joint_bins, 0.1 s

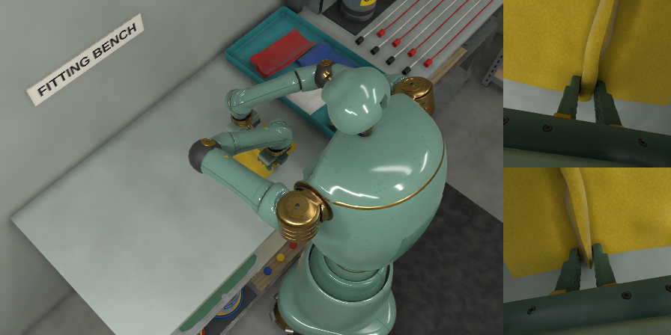R joints 75 6 -85 67 106 -104 -85, 522 -4 775, -16 0 -99, 2 100 0, 18. L joints 94 7 -118 107 89 -78 128, 400 1 775, 9 0 -100, -3 -100 0, 21. Torso joints 287. Base. Camera -161 704 2330, 34 -36 -87, -72 -69 1

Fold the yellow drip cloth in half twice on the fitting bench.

128 128 128 128 128 128 128 46 128 128 128 128 128 128 128 71 128 128 128 128
